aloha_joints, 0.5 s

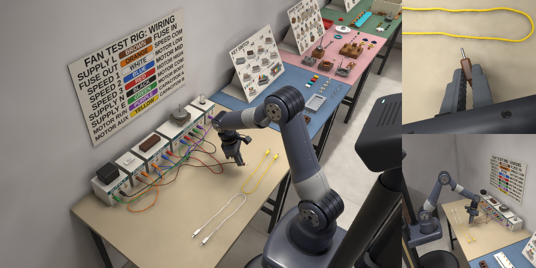R joints 11 40 87 -13 72 152, 437 -120 866, -35 -15 -93, -39 92 0, 11. Torso joints 448. Base. Camera -7 726 1906, 45 -58 -68, -79 -61 0
[0.192, 0.702, 1.518, -0.223, 1.254, 2.651, 0.10, 0.448, 0.000, 0.000, 0.000]

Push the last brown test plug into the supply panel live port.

[-0.113, 0.705, 1.440, -0.341, 1.237, 2.296, 0.00, 0.448, 0.000, 0.000, 0.000]
